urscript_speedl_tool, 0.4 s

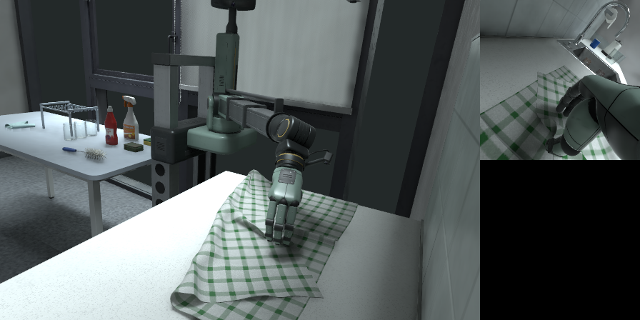R 120 350 602, -4 99 -13, -26 -13 -96, 46, tips 15 16 125, 21 77 125, 4 78 126, -13 79 122. Camera 1292, 2 30 95, 100 -7 0

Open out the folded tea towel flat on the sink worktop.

speedl(in_tool([-0.001, -0.002, 0.014, 0.00, 0.00, 0.00]), a=5)
rq_move(133)
set_thumb([0.000, 0.003, 0.000])
set_index([0.000, 0.000, 0.000])
set_middle([0.000, -0.004, 0.000])
set_ring([0.000, -0.002, 0.000])
